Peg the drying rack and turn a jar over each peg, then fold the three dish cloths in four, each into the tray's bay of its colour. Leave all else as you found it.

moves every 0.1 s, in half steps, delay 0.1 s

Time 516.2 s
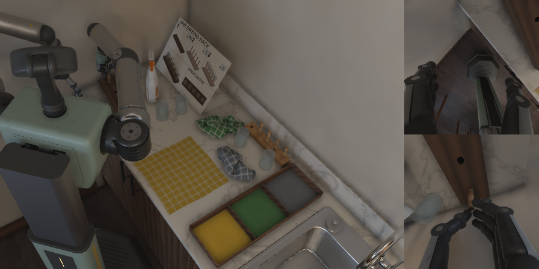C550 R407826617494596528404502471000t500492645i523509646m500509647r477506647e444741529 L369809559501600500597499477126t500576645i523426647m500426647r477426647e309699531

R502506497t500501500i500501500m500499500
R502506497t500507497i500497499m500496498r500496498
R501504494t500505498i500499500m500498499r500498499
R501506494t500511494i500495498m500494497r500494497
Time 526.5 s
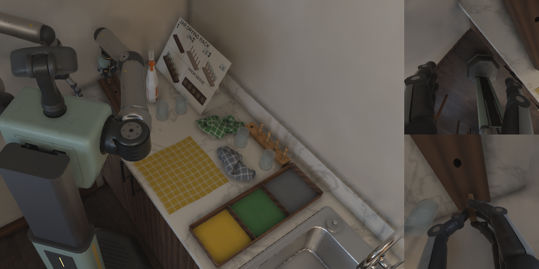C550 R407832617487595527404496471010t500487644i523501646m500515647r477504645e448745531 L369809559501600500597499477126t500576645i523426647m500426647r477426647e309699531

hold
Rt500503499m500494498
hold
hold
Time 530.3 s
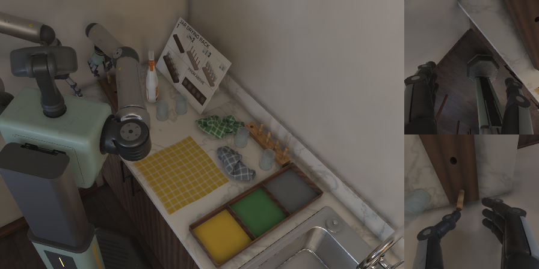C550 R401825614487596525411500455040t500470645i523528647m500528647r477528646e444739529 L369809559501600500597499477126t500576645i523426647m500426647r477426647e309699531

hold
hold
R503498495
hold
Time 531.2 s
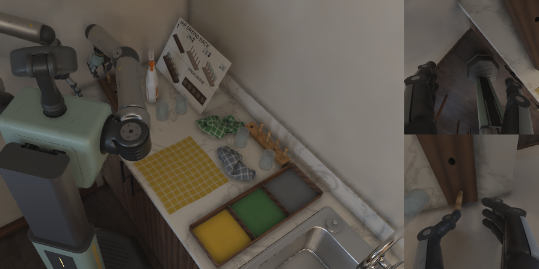C550 R400826613487596525411500455040t500470645i523528647m500528647r477528646e444739529 L369809559501600500597499477126t500576645i523426647m500426647r477426647e309698531

R500510496
R500512496
R501514494
R501518494t500499501
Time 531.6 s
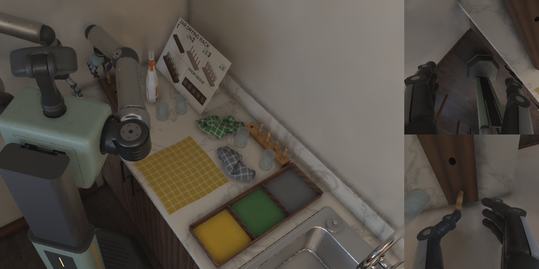C550 R400826613488596526411501455039t500471644i523528647m500528647r477528646e444740529 L369809558501600501597499477126t500576645i523426647m500426647r477426647e309698531

R500520496
R500522496
R499524493t500498502
R499528493
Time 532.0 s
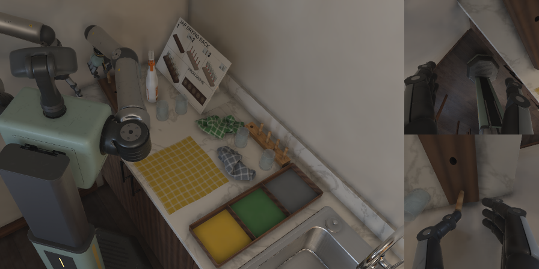C550 R401826614489596526411502455039t500471644i523528647m500528647r477528646e443740529 L369809558501600501597499477126t500576645i523426647m500426647r477426647e309699531

hold
R499530493t500497503
hold
Rt500496503
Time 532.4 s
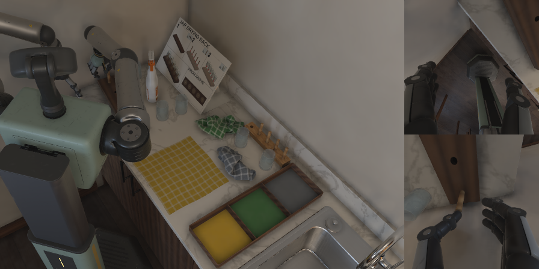C550 R401827614490596527411503455038t500472644i523528647m500528647r477528646e443740529 L369809558501600501597499477126t500576645i523426647m500426647r477426647e309699531

hold
Rt500495503
hold
R498528492t500501501i500496500m500496500r500497500
R497516494t500501500i500495500m500495500r500495500
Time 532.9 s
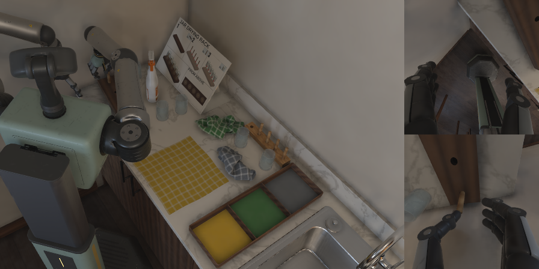C550 R401827614490596527411503455040t500470645i523527647m500528647r477528646e443740529 L369809558501600501597499477126t500576645i523426647m500426647r477426647e309699531

R497508494i500495500m500495500
R499496493t500501500i500499500m500499500r500501500
R505488496t500506499i500499499m500499499r500500499
R513484501t500507499i500498499m500498499r500499500
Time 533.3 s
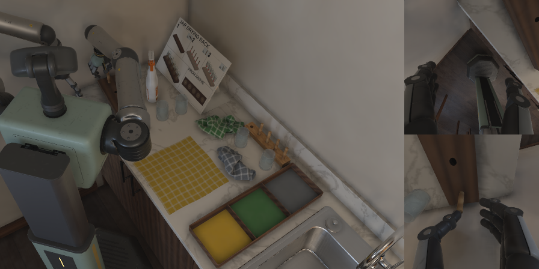C550 R401827613488596525411501455035t500471645i523523647m500524647r477525646e444740529 L369809559501600500597499477126t500576645i523426647m500426647r477426647e309699531

R522484506t500507498i500497499
R525490505t500506499i500497500m500497500r500497500
R525500505t500500501i500500501m500500501r500499501
R522510506t500502500i500499500m500499500r500498500
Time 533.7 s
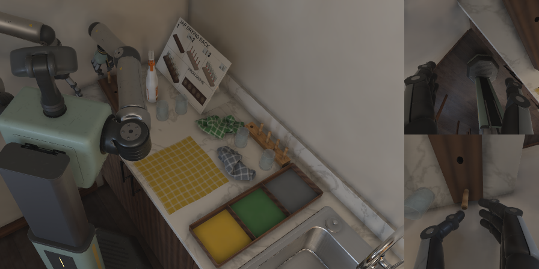C550 R405824615487596525411500455025t500478643i523521646m500521646r477523646e445739530 L369808559501600501597499477126t500576645i523426647m500426647r477426647e309698531

R516518504t500509498i500495499m500495499r500494499
R507522499t500498501i500501500m500501500r500499500
R503522495r500501500
R503520495m500503501
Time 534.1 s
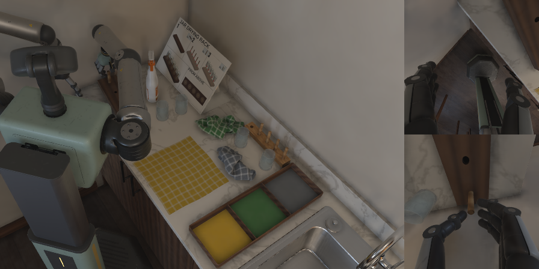C550 R407829617487596525411500455021t500481644i523519646m500520646r477520646e446742530 L369809559501600500597499477126t500576645i523426647m500426647r477426647e309698531

R503514495t500497501
R503510495
R503508495
hold
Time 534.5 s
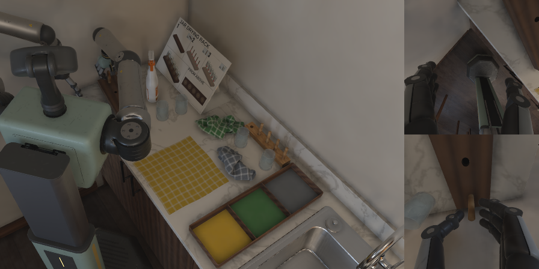C550 R407832617487596525411500455028t500477645i523522646m500522647r477522646e446744530 L369809559501600500597499477126t500576645i523426647m500426647r477426647e309698531

R500498496
hold
hold
Rt500504500i500497500m500496500r500497500
Rt500505500i500496500m500495500r500496500
